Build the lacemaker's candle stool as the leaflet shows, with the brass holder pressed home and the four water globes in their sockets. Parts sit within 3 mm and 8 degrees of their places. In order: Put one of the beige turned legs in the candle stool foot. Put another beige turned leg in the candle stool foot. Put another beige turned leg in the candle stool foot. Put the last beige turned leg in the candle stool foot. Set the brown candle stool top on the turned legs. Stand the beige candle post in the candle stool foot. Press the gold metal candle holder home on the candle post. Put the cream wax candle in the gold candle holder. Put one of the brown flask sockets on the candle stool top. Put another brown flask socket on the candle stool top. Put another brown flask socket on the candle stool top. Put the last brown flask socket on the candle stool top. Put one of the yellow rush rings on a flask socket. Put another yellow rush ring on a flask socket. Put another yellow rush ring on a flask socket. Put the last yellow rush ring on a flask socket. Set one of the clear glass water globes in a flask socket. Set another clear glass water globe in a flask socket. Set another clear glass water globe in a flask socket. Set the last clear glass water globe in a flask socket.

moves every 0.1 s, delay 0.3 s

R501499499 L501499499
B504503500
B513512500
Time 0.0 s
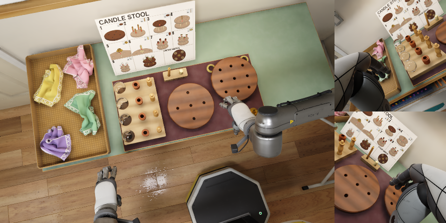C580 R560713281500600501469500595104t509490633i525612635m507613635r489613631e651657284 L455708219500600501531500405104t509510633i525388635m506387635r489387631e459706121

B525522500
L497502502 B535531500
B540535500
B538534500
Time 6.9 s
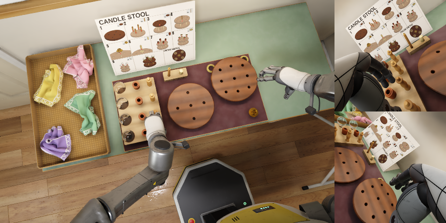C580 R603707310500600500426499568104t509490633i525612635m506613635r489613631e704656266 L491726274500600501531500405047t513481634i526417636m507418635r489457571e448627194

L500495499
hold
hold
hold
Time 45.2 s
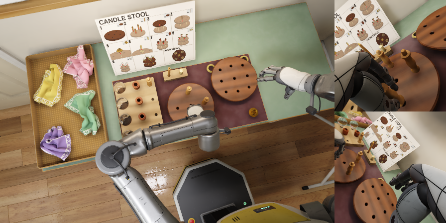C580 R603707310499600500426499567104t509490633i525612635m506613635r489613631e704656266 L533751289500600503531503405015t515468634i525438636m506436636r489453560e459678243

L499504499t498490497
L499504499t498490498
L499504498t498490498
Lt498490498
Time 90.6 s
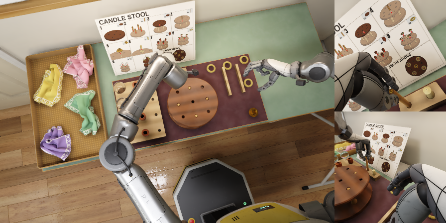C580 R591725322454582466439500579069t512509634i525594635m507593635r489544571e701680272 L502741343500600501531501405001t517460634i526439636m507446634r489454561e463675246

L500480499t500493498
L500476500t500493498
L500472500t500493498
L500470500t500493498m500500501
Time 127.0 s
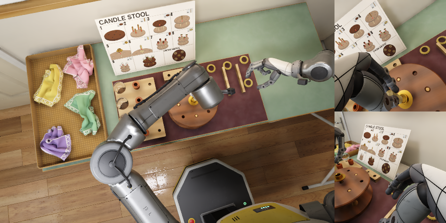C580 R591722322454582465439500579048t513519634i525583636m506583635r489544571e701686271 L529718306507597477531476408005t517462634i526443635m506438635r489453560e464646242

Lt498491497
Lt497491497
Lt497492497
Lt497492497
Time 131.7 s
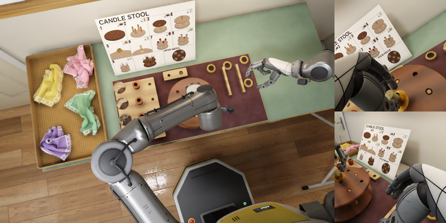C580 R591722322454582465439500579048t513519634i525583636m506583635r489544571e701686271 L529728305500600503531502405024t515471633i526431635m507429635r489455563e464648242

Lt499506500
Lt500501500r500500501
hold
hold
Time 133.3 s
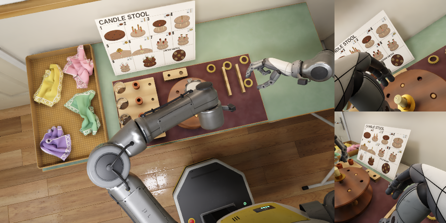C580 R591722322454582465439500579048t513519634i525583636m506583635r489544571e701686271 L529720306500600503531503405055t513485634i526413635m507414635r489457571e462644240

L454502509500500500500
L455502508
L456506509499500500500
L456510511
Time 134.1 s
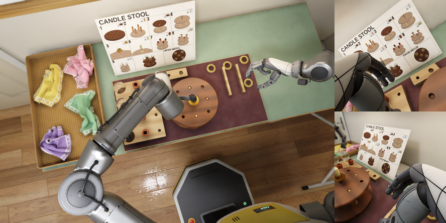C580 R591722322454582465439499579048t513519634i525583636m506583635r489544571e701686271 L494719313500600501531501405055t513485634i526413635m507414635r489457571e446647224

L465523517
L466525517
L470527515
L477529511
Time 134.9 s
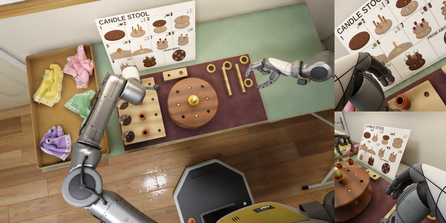C580 R591722322454582465439500579048t513519634i525583636m506583635r489544571e701686271 L465739327500600500531500405055t513485634i526413635m507414635r489457571e443662224

L500519499
L500515499
L501511499
L501507499
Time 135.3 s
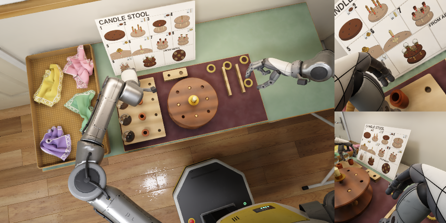C580 R591722322454582465439500579048t513519634i525583636m506583635r489544571e701686271 L463751328500600500531500405055t513485634i526413635m507414635r489457571e443669226

L500504498
hold
L500499499
hold
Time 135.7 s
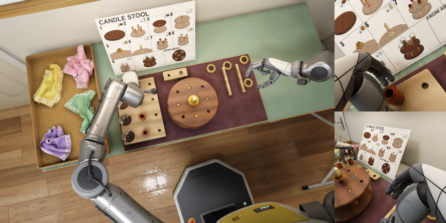C580 R591722322454582465439500579048t513519634i525583636m506583635r489544571e701686271 L463756328500600500531500405055t513485634i526413635m507414635r489457571e444672227

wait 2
Lt500498500i500502500m500502500
Lt501494500i500505500m500505500
L501499498i500505500m500505500
Lt501496500i500505500m500505500
Lt501497500i500505500m500505500
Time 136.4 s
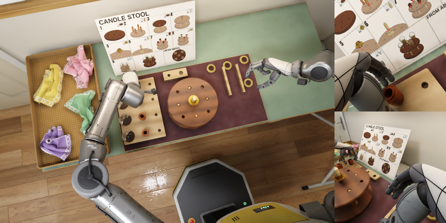C580 R591722322454582465439500579048t513519634i525583636m506583635r489544571e701686271 L462757328500600501531501405053t513484634i526414635m507415635r489457571e444672227

Lt500497500i500505500m500505500
Lt501497500i500505500m500505500
Lt501497500i500505500m500505500
Lt501497500i500505500m500505500
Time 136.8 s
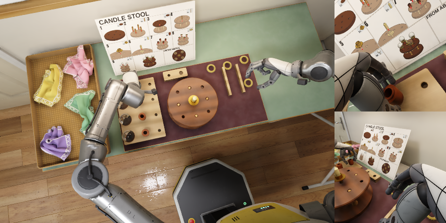C580 R591722322454582465439500579048t513519634i525583636m506583635r489544571e701686271 L463757328500600501531501405040t514478634i526421635m507422635r489457571e444672227

Lt501496500i500505500m500505500
Li500505500m500505500
Lt500501500i500505500m500500499
L500500499i500506500m500500499
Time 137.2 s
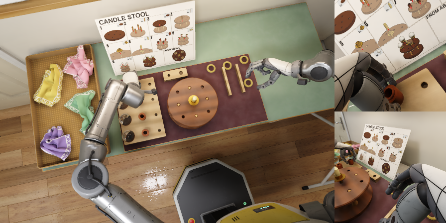C580 R591722322454582465439500579048t513519634i525583636m506583635r489544571e701686271 L463757328500600501531501405030t514475634i526428636m507428636r489457571e444672227

Lt500495499i499502499m500504499
Lt501488498i499502499m500506499r500499497
Lt501487498i499502499r500500497
Lt501489498i499503499m500506498r500500497
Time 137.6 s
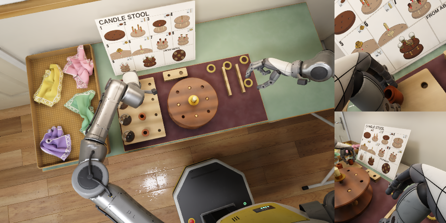C580 R591722322454582465439500579048t513519634i525583636m506583635r489544571e701686271 L463757328500600501531501405028t514476634i526433636m507429635r489457571e444672227

Lt501490498i499504498m500507497r500500497
L501499499t500490498r500500497
Lt500490498i500504499r500500497
Lt500490498r500499497
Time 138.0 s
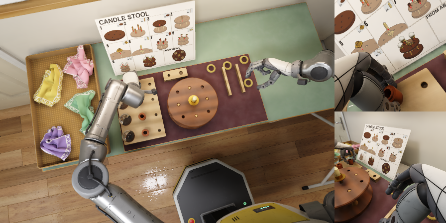C580 R591722322454582465439500579048t513519634i525583636m506583635r489544571e701686271 L463757328500600501531500405025t515473634i525432635m507430636r489456568e444672227

Lt500490498r500499497
Lt500490498i499503499r500499497
Lt500490498
Lt500490498r500499498
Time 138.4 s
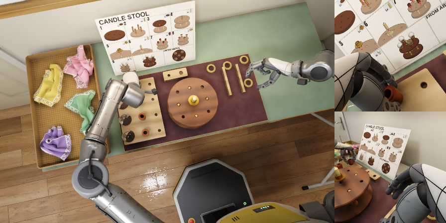C580 R591722322454582465439500579048t513519634i525583636m506583635r489544571e701686271 L463757328500600501531500405025t515473634i526433635m507430635r489456564e444672227

Lt500490498m499507498
Lt500490498r499499499
Lt500490498
Lt500490498r500499500
Lt500490498
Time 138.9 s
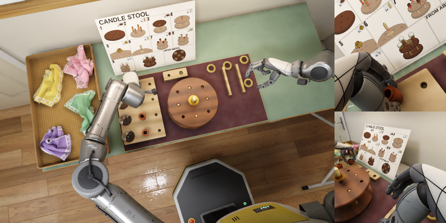C580 R591722322454582465439500579048t513519634i525583636m506583635r489544571e701686271 L463757328500600501531501405025t515473634i525433635m507430635r489454560e444672227

Lt500490498
Lt500490498
L500497499t500490498
L500494498t500490498
L500490498t500490498
L500487498t500490498
L500482498t500490498
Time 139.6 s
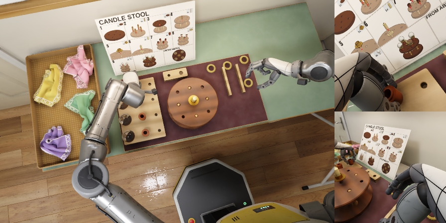C580 R591722322454582465439500579048t513519634i525583636m506583635r489544571e701686271 L463757328500600501531500405025t515473634i525433635m507430636r489453560e444672227

L501478498t500490498
L504474498t500490498e502485501
L509471497t499490498m500507497
L518470497t499490498i500502500
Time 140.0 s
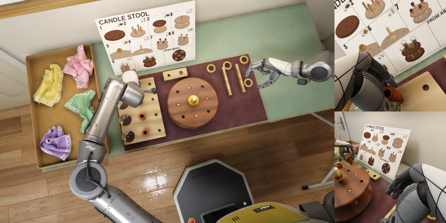C580 R591722322454582465439500579048t513519634i525583636m506583635r489544571e701686271 L463752328500600501531501405025t515473634i525433635m507430636r489453560e443670226

L526471497t499490498
L534476497t499490498
L541480497499500500500t499489497i500503499
L545483496t499488497m500508497
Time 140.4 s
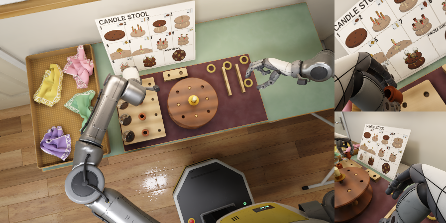C580 R591722322454582465439500579048t513519634i525583636m506583635r489544571e701686271 L467740327500600501531501405025t515473634i525433635m507430635r489453560e444662225

L547485496499500501500t499487497i499504499m500509497
L547487496t499486497
L547488496499500500500t499486497m499510496
L547491495498500500500t499486497
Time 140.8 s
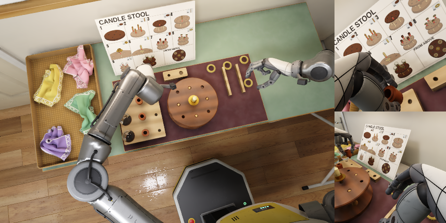C580 R591722322454582465439500579048t513519634i525583636m506583635r489544571e701686271 L483732326500600501531500405025t515473634i526433635m507430635r489453560e448656229

L548494495t499486497
L547497496499500501500t499486496
L546499496499500501500t499486496
L544500495t499486496
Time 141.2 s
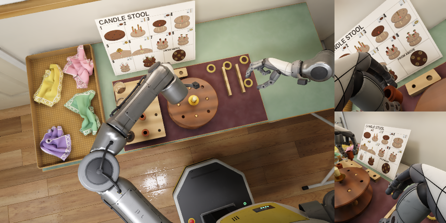C580 R591722322454582465439500579048t513519634i525583636m506583635r489544571e701686271 L503727325499600499531499405025t515473634i526433635m507430635r489453560e456652237

L540500495499501500500t499486497
L535500496t499489498i500503499m500509497
L531499497499500500500t498490498m500508497
L527500497t498490498i500502499
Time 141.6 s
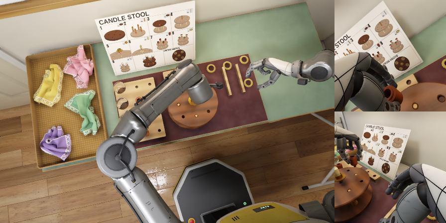C580 R591722322454582465439500579048t513519634i525583636m506583635r489544571e701686271 L522727324498600498532498405025t515472634i526433635m506430635r489453560e467651246

L522502497t498490498
L514506497t498490498
L508508498t498490498
L503508498t498490498
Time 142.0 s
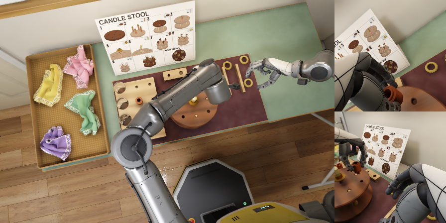C580 R591722322454582465439500579048t513519634i525583636m506583635r489544571e701686271 L535727323498600496531497405025t515473634i526433635m507431635r489453560e477651252

L501505498t498490498
Lt498490498
Lt498490498
L499499499t498490498
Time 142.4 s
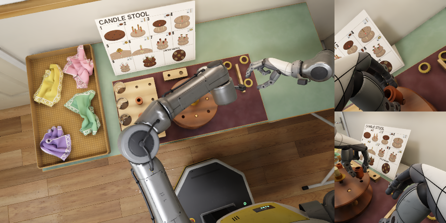C580 R591722322454582465439500579048t513519634i525583636m506583635r489544571e701686271 L541730323498600496531497405025t515473634i526433635m507431635r489453560e480652254

Lt498490498
Lt498490498i500501500
Lt498490498
L499500498500500501500t498490498
L499502498t498490498
L500503499500500501500t498489498
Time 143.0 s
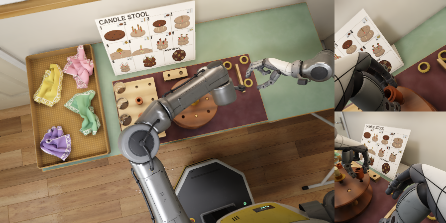C580 R591722322454582465439500579048t513519634i525583636m506583635r489544571e701686271 L541731323498600496531497405025t515473634i526433635m507431635r489453560e480653254

L500504499t498489498i499502500
L499504499t498489497
L499504498t498489497
L499504498t498488497i500503499m500509496
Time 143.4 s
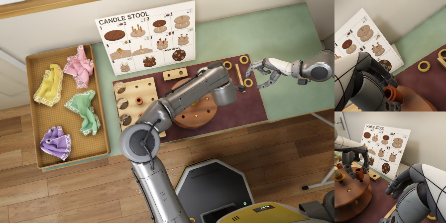C580 R591722322454582465439500579048t513519634i525583636m506583635r489544571e701686271 L540732323497600496531497405025t515473634i526433635m507431635r489453560e481653254

L500504498t498489497
L500505498t498489497
L500505498t498488497i499502499
L499503498t498488498m499508497
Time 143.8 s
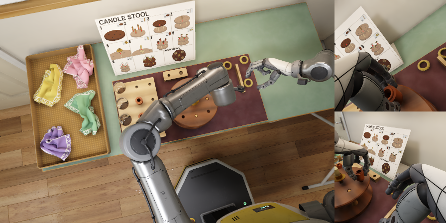C580 R591722322454582465439500579048t513519634i525583636m506583635r489544571e701686271 L540734323497600496531497405025t515473634i526433636m507431635r489453560e481654255

Lt498488498
Lt498488498
Lt498488497
Lt498488497
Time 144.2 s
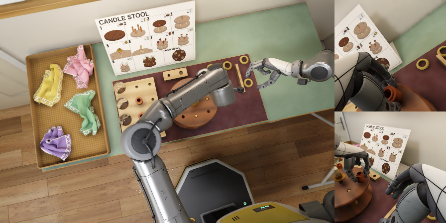C580 R591722322454582465439500579048t513519634i525583636m506583635r489544571e701686271 L541736323497600496531497405025t515473634i526433635m507431635r489453560e481655255

Lt499494499i500501500m500504499
Lt500501500i500501500m500501500
Li500499500m500500499
Lm500499500
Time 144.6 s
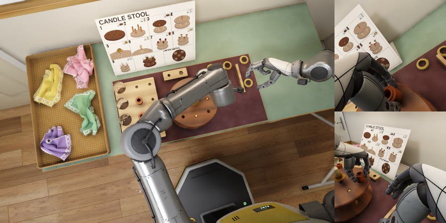C580 R591722322454582465439500579048t513519634i525583636m506583635r489544571e701686271 L541736323497600496531497405025t515473634i526433635m506431635r489453560e481655255

Lt500501500i500498500m500499500
Lm500499500
Lt499505500i500495500m500495500
Lt499506500i500490500m500491500r500502505
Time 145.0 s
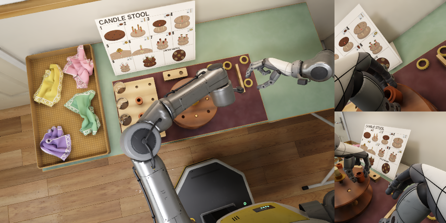C580 R591722322454582465439500579048t513519634i525583636m506583635r489544571e701686271 L540736323497600496531497405028t514475634i526432635m506429635r489453560e481655255

Lt499508500i500487500m500489500
Lt499508500i500488500m500490500r500501506
Lt499504500r500501506
Lr500501505
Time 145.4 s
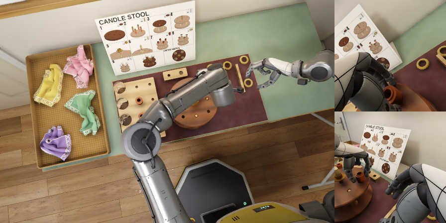C580 R591722322454582465439500579048t513519634i525583636m506583635r489544571e701686271 L540736323497600496531497405035t514478634i526428635m506425635r489453560e481655255

Lr500501503
hold
Lr500500501
hold
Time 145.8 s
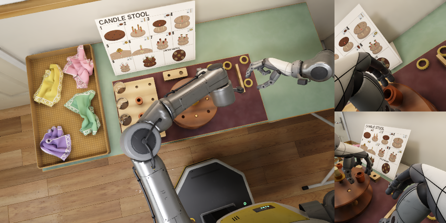C580 R591722322454582465439500579048t513519634i525583636m506583635r489544571e701686271 L540736323497600496531497405055t513486634i526414635m506414636r489456570e481655255

L500498499
L499495499
L499489499
L499483498
L498477498
L494471499
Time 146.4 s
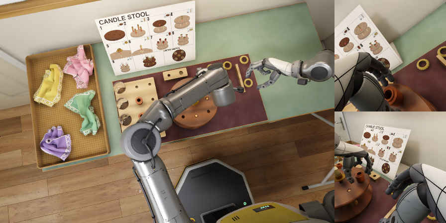C580 R591722322454582465439500579048t513519634i525583636m506583635r489544571e701686271 L540735323497600496531497405055t513485634i526414635m506414636r489456571e481655255

L482474501
L466484503
L455495504
L451499503501500499500
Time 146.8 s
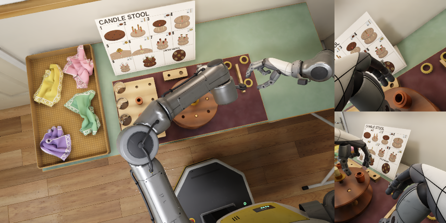C580 R591722322454582465439500579048t513519634i525583636m506583635r489544571e701686271 L539725323497600496531497405055t513485634i526414635m506414636r489456571e480650253

L452500500
L453501495501500499500e470502479
L453503491501500499500
L453505487502500499500
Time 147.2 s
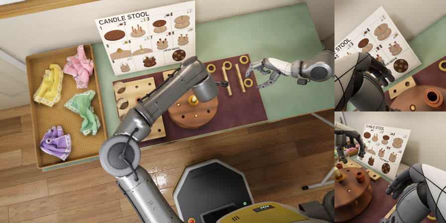C580 R591722322454582465439500579048t513519634i525583636m506583635r489544571e701686271 L521723324497600497531498405055t513485634i526414635m506414636r489456571e468649246

L453508485
L454508485501500499500
L455510484
L456512484501500499500
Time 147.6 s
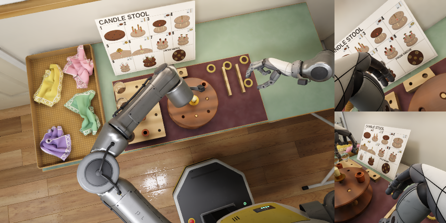C580 R591722322454582465439500579048t513519634i525583636m506583635r489544571e701686271 L504725322498600498531499405055t513485634i526414635m506414636r489456571e455650236

L458515485
L459518485
L464522487
L471527489e490511487
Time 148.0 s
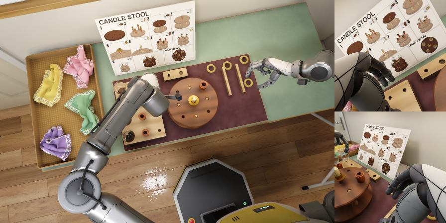C580 R591722322454582465439500579048t513519634i525583636m506583635r489544571e701686271 L485729315499600500531500405055t513485634i526414635m506414636r489456571e444653223

L480529491
L488530494501500500500
L494528497
L498525499
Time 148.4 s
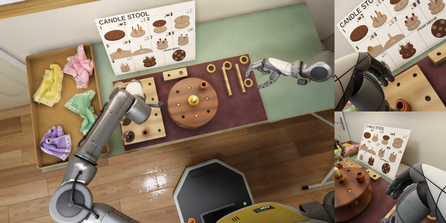C580 R591722322454582465439500579048t513519634i525583636m506583635r489544571e701686271 L469740310500600500531500405055t513485634i526414635m506414636r489456571e438657214

L500520499
L501515499
L501511499
L500507499
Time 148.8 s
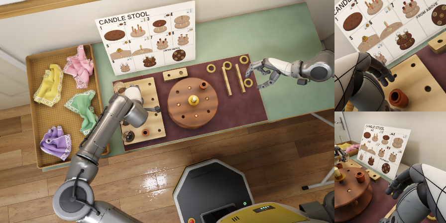C580 R591722322454582465439500579048t513519634i525583636m506583635r489544571e701686271 L467752309500600500531500405055t513485634i526414635m506414636r489456571e437663214

L500503499
hold
hold
L500499499
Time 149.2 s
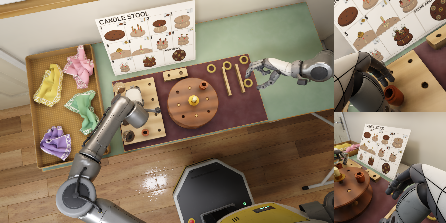C580 R591722322454582465439500579048t513519634i525583636m506583635r489544571e701686271 L467756309500600501531501405055t513485634i526414635m506414636r489456571e437666216

hold
hold
hold
L501500499
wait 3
Lt501496500i500503500m500504500
Lt501495500i500505500m500505500
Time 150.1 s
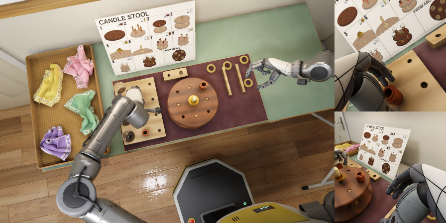C580 R591722322454582465439500579048t513519634i525583636m506583635r489544571e701686271 L467757309500600501531501405055t513485634i526414635m506414636r489456571e437666216

L500498498t501495500i500505500m500505500
Lt501495500i500505500m500505500
Lt501496500i500505500m500505500
Lt501496500i500505500m500505500
Lt501495500i500505500m500505500
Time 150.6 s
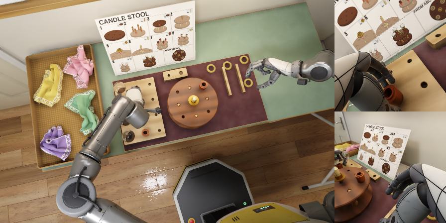C580 R591722322454582465439500579048t513519634i525583636m506583635r489544571e701686271 L467757309500600501531501405046t513481634i526418635m506418636r489456571e437666216

Lt501495500i500505500m500505500
Lt501495500i500505500m500505500
Lt501495500i500505500m500505500
Lt500500499i500505500m500500499
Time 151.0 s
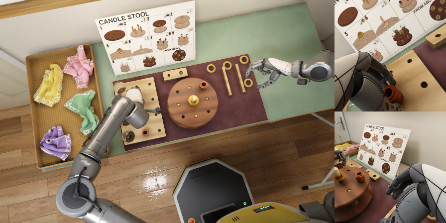C580 R591722322454582465439500579048t513519634i525583636m506583635r489544571e701686271 L467757309500600501531501405033t514475634i526426635m506426636r489456571e437666216

Lt500497499i500501500m500502499
Lt501491498i499501499m500504498r500500499
Lt501486497i499503499m500507498r500500497
Lt501487497i499505499m500507498
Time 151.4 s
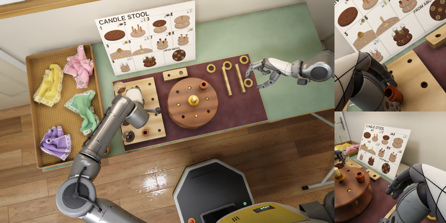C580 R591722322454582465439500579048t513519634i525583636m506583635r489544571e701686271 L467757309500600501531501405028t515473634i526431636m506428635r489456571e437666216

L500499498t501488497r500500497
Lt501488497i499505498m500508497r500500497
Lt501488497r500500497
Lt501488497r500500497
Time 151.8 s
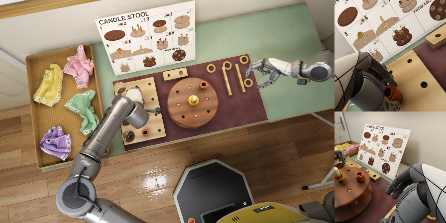C580 R591722322454582465439500579048t513519634i525583636m506583635r489544571e701686271 L467757309500600501531501405025t515471634i525430635m507428636r489456568e437666216

Lt501488497r500499497
Lt500488497r500499497
Lt500488497r500499497
Lt500488497r500499498
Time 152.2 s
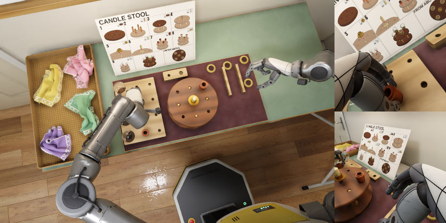C580 R591722322454582465439500579048t513519634i525583636m506583635r489544571e701686271 L467757309500600501531501405025t515471634i525431635m507428635r489456564e437666216

Lt500488497r500499498
Lt500488497r500499499
Lt500488497
Lt500488497
Lt500488497
